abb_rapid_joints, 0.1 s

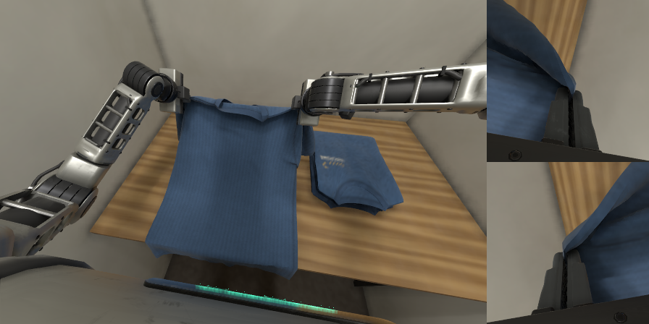R joints 98 30 -113 99 40 -61 1, 598 -109 257, 76 0 -65, -65 0 -76, 2. L joints 35 35 -22 103 25 -75 -64, 598 273 260, 77 0 -64, 64 0 77, 2. Torso joints 483. Base. Head 8 52. Camera 114 10 569, 61 9 -79, 14 -99 0
T_ROB_R: MoveAbsJ [98.0,29.6,-112.7,99.2,40.1,-60.6,1.4], vmax, fine, tool0;
T_ROB_R: g_MoveTo 2.4;
T_ROB_L: MoveAbsJ [34.9,34.7,-22.0,102.8,25.0,-74.9,-63.8], vmax, fine, tool0;
T_ROB_L: g_MoveTo 2.4;
Set_torso [483.5];
Set_base [0.0,0.0,0.0];
Set_head [8.0,52.1];

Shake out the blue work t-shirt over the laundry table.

T_ROB_R: MoveAbsJ [98.0,29.6,-112.7,99.2,40.2,-60.7,1.4], vmax, fine, tool0;
T_ROB_R: g_MoveTo 0.5;
T_ROB_L: MoveAbsJ [34.9,34.7,-22.0,102.8,25.0,-75.0,-63.8], vmax, fine, tool0;
T_ROB_L: g_MoveTo 1.5;
Set_head [8.0,52.0];
